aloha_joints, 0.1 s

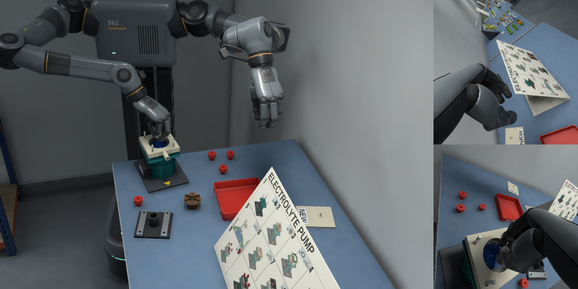R joints 78 46 -85 127 55 -49 44, 426 102 161, -1 -1 -100, 44 90 -1, 10, tips 16 32 123, 24 57 124, 6 59 125, -14 43 57. L joints 58 75 -34 95 62 -85 47, 655 397 367, -1 0 -100, -94 -34 1, 24, tips 17 -26 124, 25 -67 124, 6 -67 124, -13 -41 66. Torso joints 683. Base. Camera 1760 263 1066, -82 1 -58, 0 100 2
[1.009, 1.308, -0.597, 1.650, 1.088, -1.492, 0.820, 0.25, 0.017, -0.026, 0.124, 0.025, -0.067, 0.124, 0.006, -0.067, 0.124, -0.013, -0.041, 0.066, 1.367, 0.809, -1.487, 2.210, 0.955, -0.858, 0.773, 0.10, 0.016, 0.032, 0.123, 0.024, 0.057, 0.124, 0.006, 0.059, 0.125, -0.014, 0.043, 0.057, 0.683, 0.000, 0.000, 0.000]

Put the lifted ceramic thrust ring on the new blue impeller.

[1.008, 1.308, -0.598, 1.650, 1.088, -1.492, 0.820, 0.25, 0.017, -0.026, 0.124, 0.026, -0.067, 0.124, 0.006, -0.067, 0.124, -0.013, -0.041, 0.066, 1.366, 0.807, -1.488, 2.204, 0.955, -0.855, 0.769, 0.00, 0.016, 0.039, 0.121, 0.024, 0.055, 0.124, 0.006, 0.054, 0.123, -0.014, 0.043, 0.057, 0.683, 0.000, 0.000, 0.000]
